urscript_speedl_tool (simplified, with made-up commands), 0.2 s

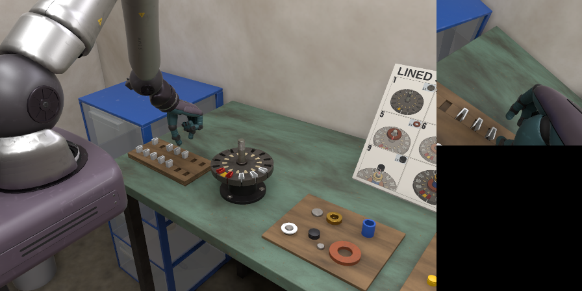R -121 516 983, 0 100 0, 66 1 75, 16, tips 15 25 124, 15 68 125, 7 43 74, -10 40 66, -21 40 59. Base. Camera 592, -3 48 87, 100 6 0

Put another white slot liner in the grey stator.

speedl(in_tool([0.001, -0.002, 0.033, 0.00, 0.00, 0.00]), a=5)
rq_move(213)
set_thumb([0.000, 0.000, 0.000])
set_index([0.000, 0.000, 0.000])
set_middle([0.000, 0.000, 0.000])
set_ring([0.000, 0.000, 0.000])
set_little([0.000, 0.000, 0.000])
set_base([0.000, 0.000, 0.00])
